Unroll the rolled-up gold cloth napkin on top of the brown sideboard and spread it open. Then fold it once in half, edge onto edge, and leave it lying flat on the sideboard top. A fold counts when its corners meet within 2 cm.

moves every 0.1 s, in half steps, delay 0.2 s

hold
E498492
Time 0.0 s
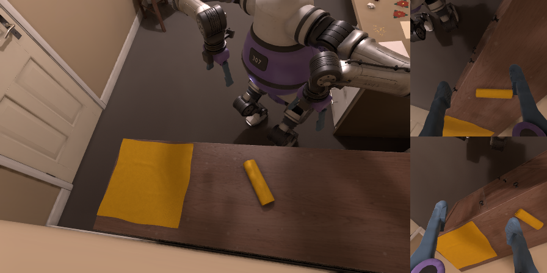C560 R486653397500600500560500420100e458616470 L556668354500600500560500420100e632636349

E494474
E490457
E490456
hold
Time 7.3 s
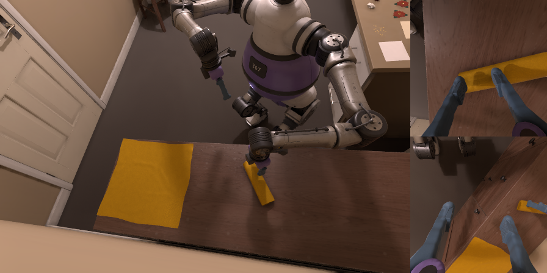C560 R489671394523596487521482404078e449637476 L513711328500600501533500405045e591666337

R503514494494530481500 L496520498
R505514493494530481496 L500518500
R505514491494528481500 L500514500
R503514492494528481495 L500508500500500500490
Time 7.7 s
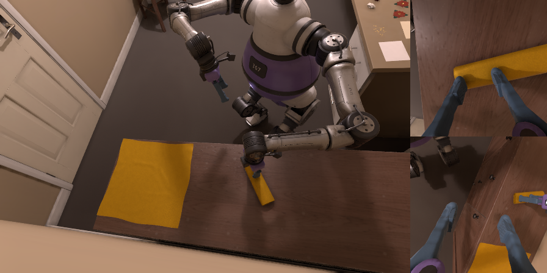C560 R490674393533591476495476403069e445642480 L511715327500600500533500405045e590667337

R503514492494530481500 L500504498
R503514492494530481495 L502502496500500500490
R503514492494528481500 L502502496500500500490
R503514492494528481496 L502502496500500500490
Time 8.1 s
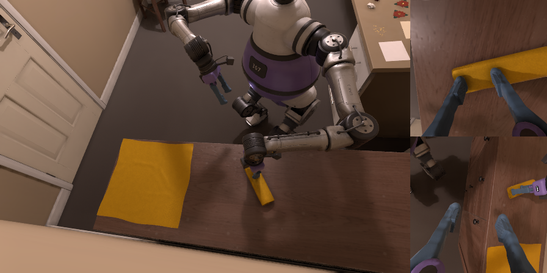C560 R491677391539584463470474408059e441648485 L511716327500600500533500405035e590668337

R503512492494530481500e487508526 L502502496500500500490
R503512492494530481495e488506523 L502502496500500500490
R503512494494528483500e488510523 L502504496500500500492
R501516492494528483496e490514519 L502504496500500500493
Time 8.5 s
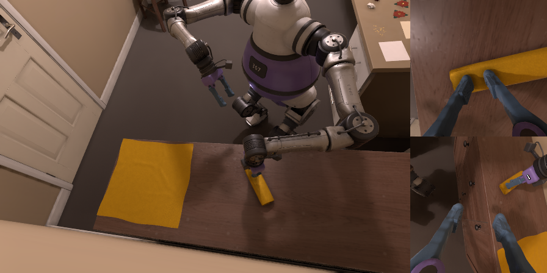C560 R491680389542576450446477419050e438650490 L511717326500600500533500405015e590668337

R501514492494530481500 L502502498500500500495
R503514492494530481495
R501514492494530481500
R501512494494526483500
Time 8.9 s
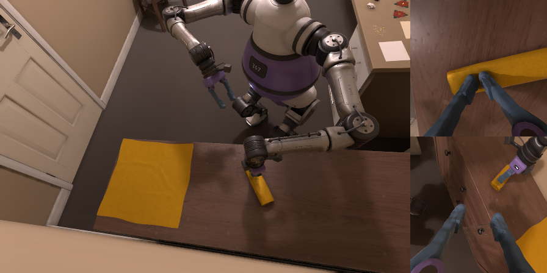C560 R492684387539568438426483435041e436653494 L511717325500600500533500405005e590668337

R502506496495516490500
hold
hold
hold
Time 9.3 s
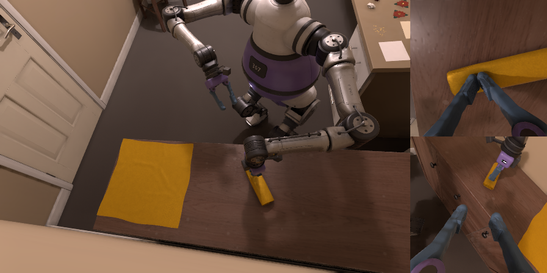C560 R492686386535561429415489448040e435653495 L511717325500600500532500405000e590668337

L498494504500500500518
L497490508500500500536
L495492511
L497496508500500500526
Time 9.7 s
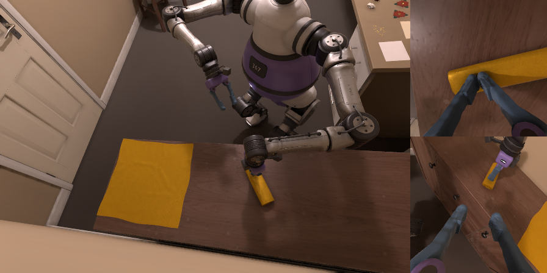C560 R492685386535562429416488448040e435653495 L511716326500600500533500405019e590668337

L499498506
L498502504
L498504502
L500506500500500500490
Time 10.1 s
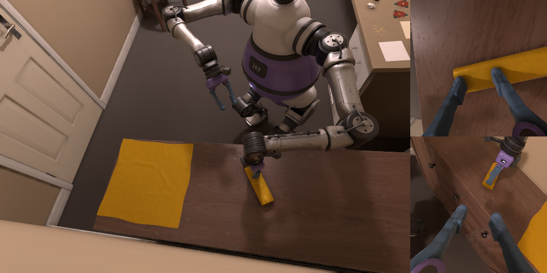C560 R492685386535562429416488448040e435653495 L510716328500600500533500405045e590668337

L500504498500500500490
L502502498500500500490
L502502496500500500490
L502502496500500500494
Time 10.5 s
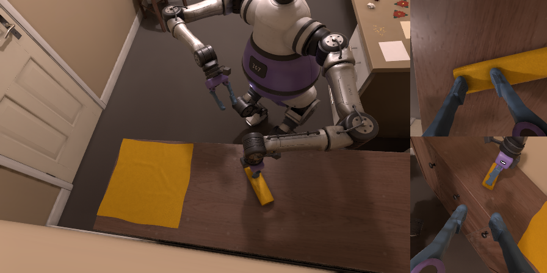C560 R492685386535562429416488448040e435653495 L510717328500600500533500405035e590668337

hold
hold
hold
L502500498500500500490
L502500496500500500490
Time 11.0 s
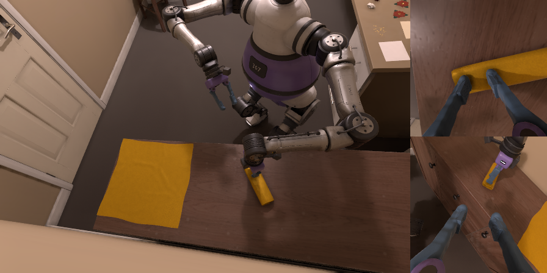C560 R492685386535562429416488448040e435653495 L511717327500600500533500405029e590668337

L502502496500500500494
L500502498500500500491
L502502496
L502502496500500500495
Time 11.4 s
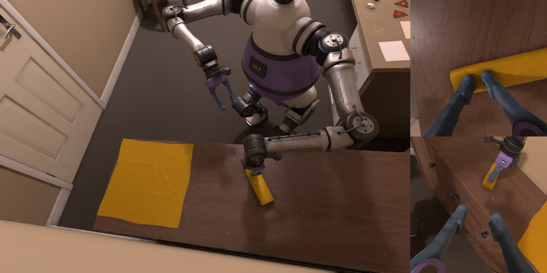C560 R492685386535562429416488448040e435653495 L511717326500600500533500405009e590668337

L502502496
L502502496
hold
L500498500
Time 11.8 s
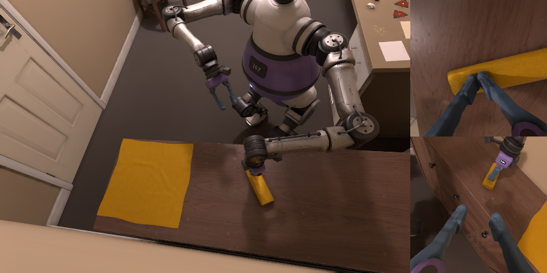C560 R492685386535562429416488448040e435653495 L511717325500600500532500405000e590668337

hold
hold
hold
L498494504500500500518
L497490508500500500536
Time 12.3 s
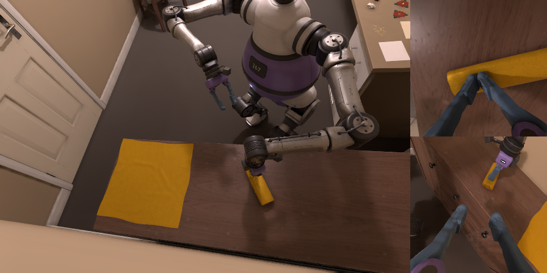C560 R492685386535562429416488448040e435653495 L511717325500600500533500405000e590668337

L497492508
L497496506500500500535
L498500504
L498504504
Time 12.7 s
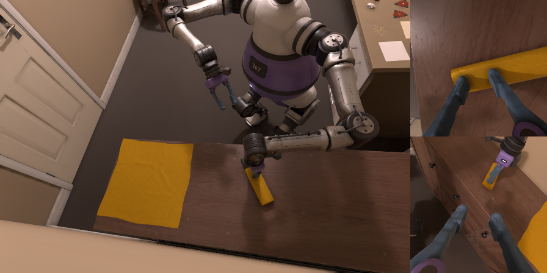C560 R492685386535562429416488448040e435653495 L511716327500600500533500405045e590668337

L500506502
L500506500500500500490
L500504498500500500490
L502504498500500500490
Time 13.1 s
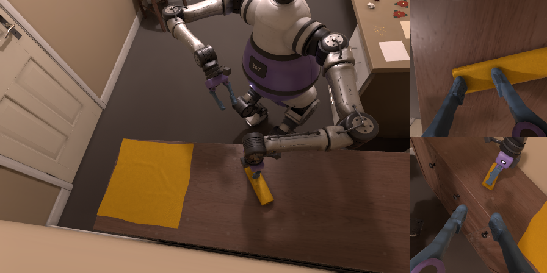C560 R492685386535562429416488448040e435653495 L511717327500600500533500405045e590668337

L502502498500500500490
L502502496500500500490
hold
L502500498
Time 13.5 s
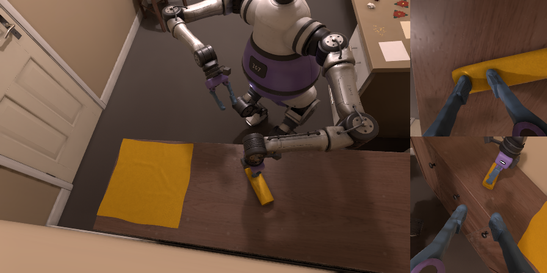C560 R492685386535562429416488448040e435653495 L511717327500600500533500405025e590668337

L502500498
hold
hold
hold
L500502498500500500490
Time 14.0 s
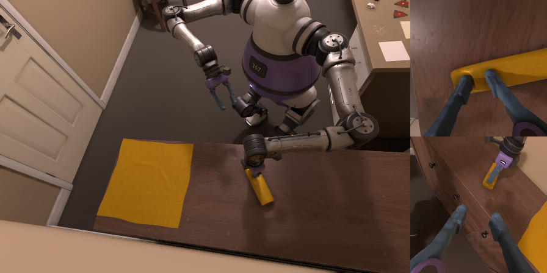C560 R492685386535562429416488448040e435653495 L511717326500600500533500405025e590668337

L500502496500500500490
L502502496500500500490
L502502498500500500492
L502502498
L502502496500500500495
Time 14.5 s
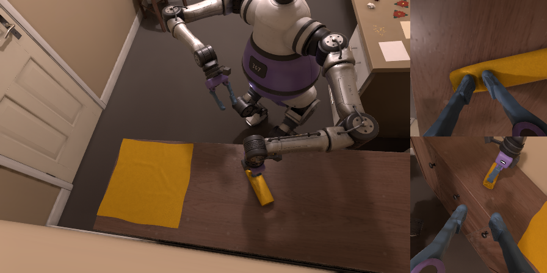C560 R492685386535562429416488448040e435653495 L511717326500600500532500405005e590668337

L502502496
L502502496
hold
L500500496
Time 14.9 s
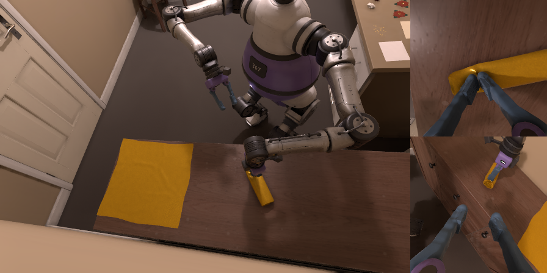C560 R492685386535562429416488448040e435653495 L511718325500600500533500405000e590668338

L500500498
hold
hold
hold
hold
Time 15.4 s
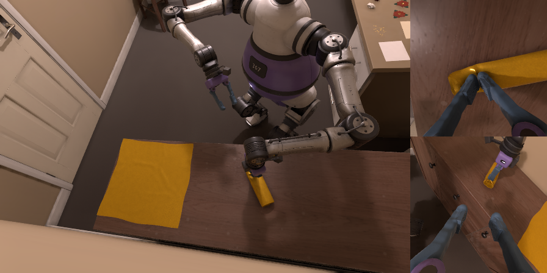C560 R492685386535562429416488448040e435653495 L511718325500600500532500405000e590668338

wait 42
L500492500
L500484500
L500476500
L500472500
L500470500
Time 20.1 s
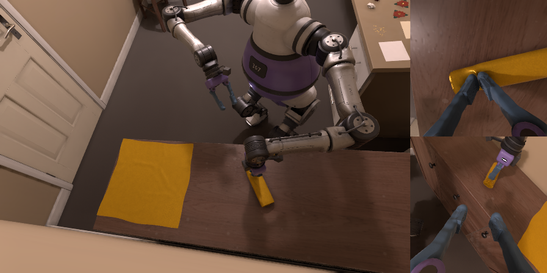C560 R492685386535562429416488448040e435653495 L512715325500600500533500405000e590667337

L500470500
L500482500
L500494500
hold
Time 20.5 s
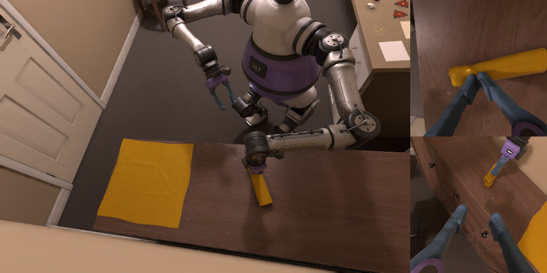C560 R492685386535562429416488448040e435653495 L512709325500600500532500405000e590666337

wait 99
R500500500517528468500 L499492506
R500500500531556436500 L495484513
R500500500536562428500e500500500 L492480523
R500500500536564426500 L491482531e492486499
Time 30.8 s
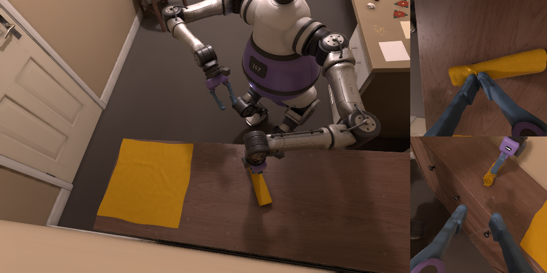C560 R492685386535562430411500455040e435653495 L511708325500600500532500405000e590666337

R500500500536564426500e500500500 L490482539e492488499
R500500502536564428500 L489480545
R500500500536564428500 L487482550
R500502500536564428500 L485486550
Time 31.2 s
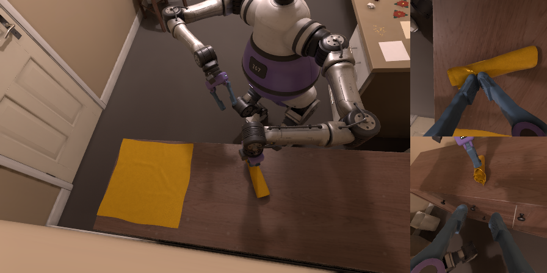C560 R492685386536561430423562515040e435653495 L509703333500600500533500405000e588663337

R500500500536564428500 L485490548
R500502500533560430500e500502500 L487496548
R502516498520540442500 L488500541
R501532494505520457500 L490500535
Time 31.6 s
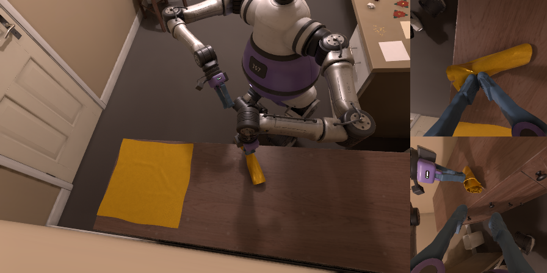C560 R492686386535562430484578560040e435654495 L506701344500600500532500405000e584663337

R501538492498512464500 L493500525
R503538494496512464500 L496500517
R503538494496512464500
R501538492496510466500
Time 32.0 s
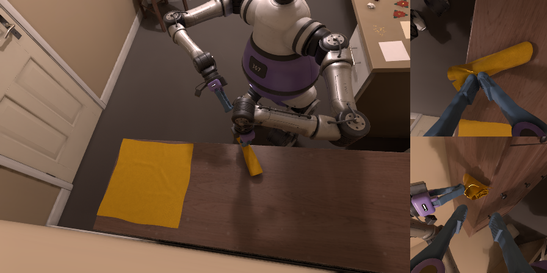C560 R492691385542554427517575564040e434663497 L504701350500600500532500405000e581663338

R501538492496510466500
R503538494496510466500
R503538494496512464500
R501538492496512464500
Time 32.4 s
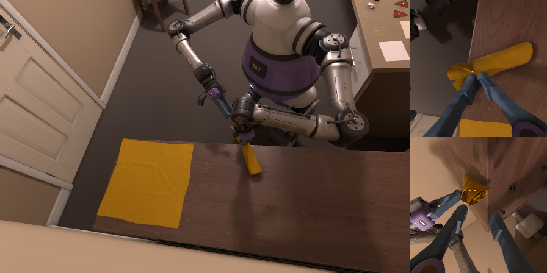C560 R493701383549538421545567559040e436680501 L504701351500600500532500405000e581663338

R499538492496510466500
R501538494496510466500
R501538494496512466500
R501536492496512464500
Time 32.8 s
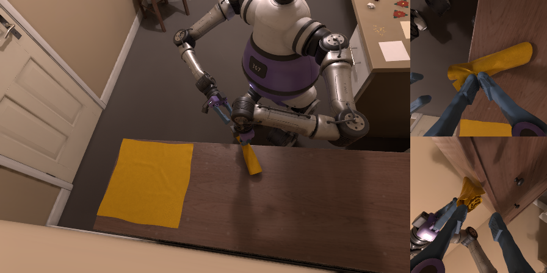C560 R493708381550524417564555554040e439693503 L504701351500600500532500405000e581663338

R501536492496512464500
R501536494497510468500
R500522498498506480500
R500508500
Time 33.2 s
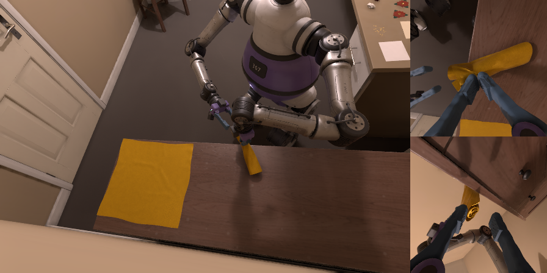C560 R494717380547509412581536547040e451713506 L504701351500600500532500405000e581663338

hold
hold
hold
hold
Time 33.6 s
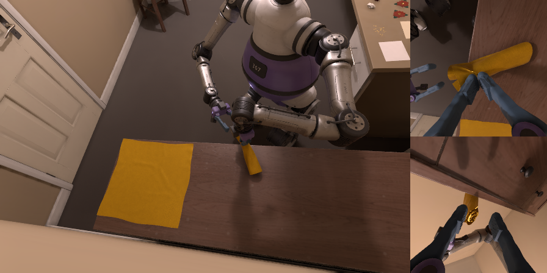C560 R494720379545504411585529544040e457719508 L504701351500600500532500405000e581663338

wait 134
R505500491503506490496
R510498485508512479492
R512498483510514477500
R510500483510514477491
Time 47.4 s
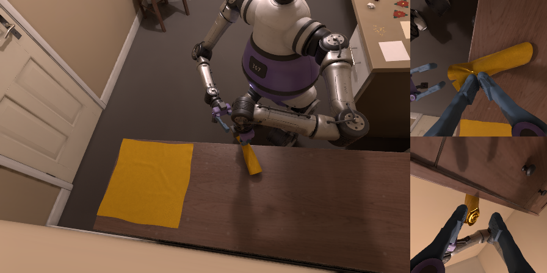C560 R495719377541503409589521541037e456718506 L504701351500600500532500405000e581663338

R512500485509512475500
R510500485509512475496
R510500483510514477500
R510500481510512479500
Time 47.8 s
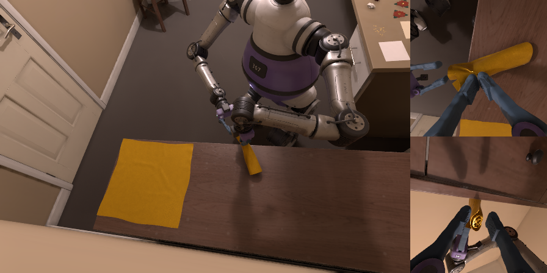C560 R497719374533503405595501533024e451710500 L504701351500600500532500405000e581663338

R510500477505506487500
R507500471502502496500
R509498471
R507496473
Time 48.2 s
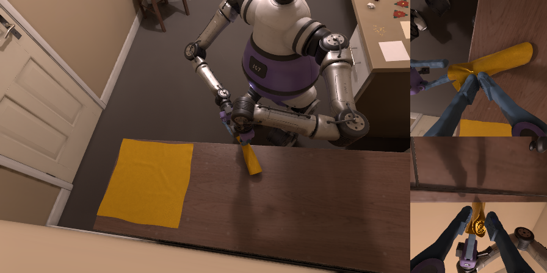C560 R499719369527503404596490527024e450706495 L504701351500600500532500405000e581663338

R504496483
R501496492500500500486
R500496496
R500496496500502500476
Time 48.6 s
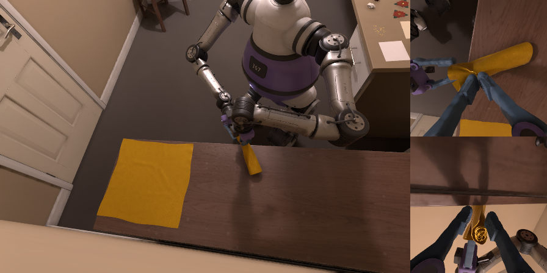C560 R501718365528504404596490527024e452706490 L504701351500600500532500405000e581663338

hold
R502498498
hold
R500498498
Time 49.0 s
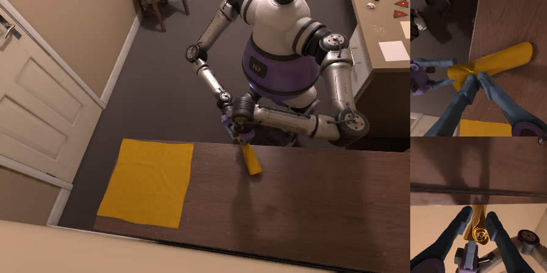C560 R501718364527504404596489526024e452705489 L504701351500600500532500405000e581663338

Re496492498
hold
hold
hold
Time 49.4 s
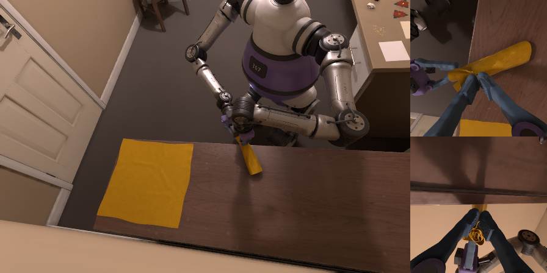C560 R501718364527504404596490526001e452704488 L504701351500600500532500405000e581663338

hold
hold
hold
hold
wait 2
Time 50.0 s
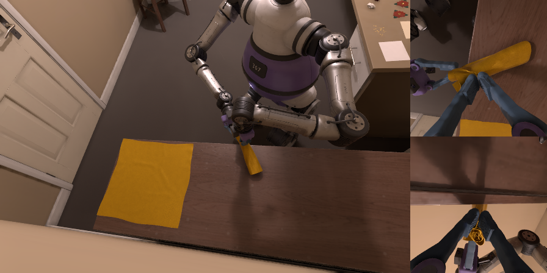C560 R501718364527504404596490526001e452704488 L504701351500600500532500405000e581663338

hold
hold
hold
hold
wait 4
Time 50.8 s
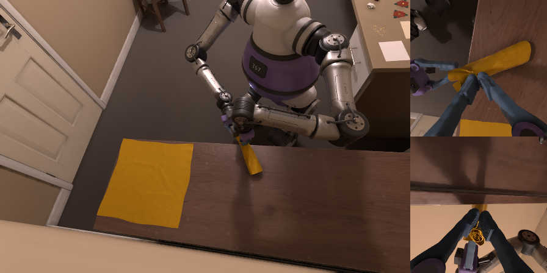C560 R501718364527504404596490526001e452704488 L504701351500600500532500405000e581663338

hold
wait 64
R494492501495498513500 L504490498500512500500
R486482502493498527500 L507480493500524500500
R482476502491498531500 L511474491498528500500
